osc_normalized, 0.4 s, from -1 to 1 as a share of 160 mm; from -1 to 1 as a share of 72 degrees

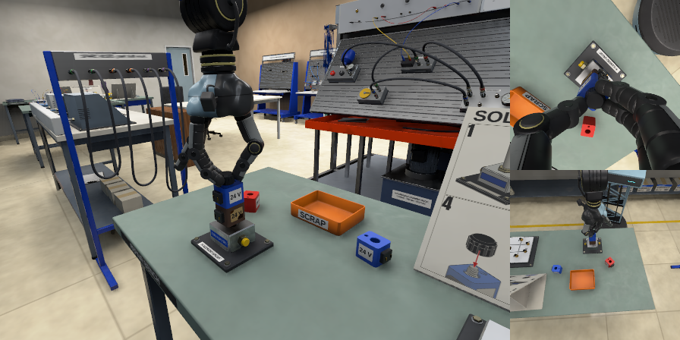R 703 9 963, 1 0 -100, -87 49 0, 18, tips 0 -22 175, 30 8 177, 0 19 177, -30 108 170. Camera 574 -483 1135, 34 88 -33, 93 -37 -4

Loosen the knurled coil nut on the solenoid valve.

[-0.011, 0.002, 0.000, 0.000, 0.000, 0.179, 0.95, 0.000, 0.000, 0.000, 0.000, 0.000, 0.000, 0.000, 0.000, 0.000, 0.000, 0.000, 0.000]
